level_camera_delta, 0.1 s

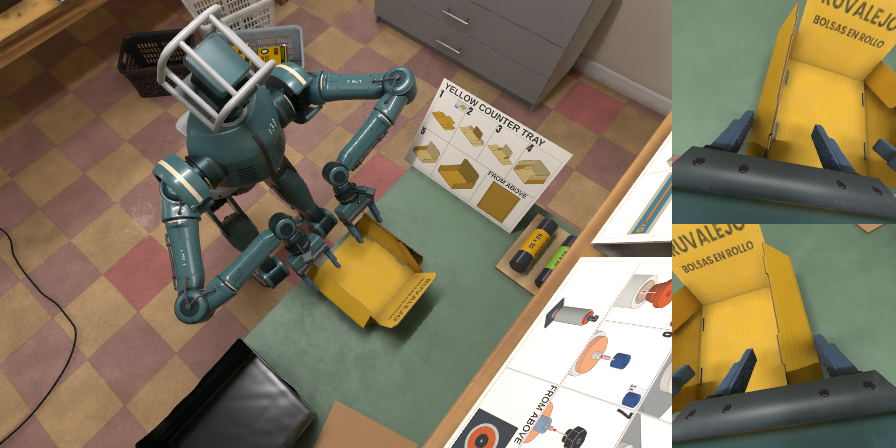R -78 1163 390, 51 76 -41, -67 5 -74, 81. L 50 1164 536, 45 76 -46, -66 -7 -75, 81. Base. Camera 2038, -4 90 43, 100 4 0

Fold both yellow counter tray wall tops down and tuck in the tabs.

R501500501504499496499 L500500500496501504499
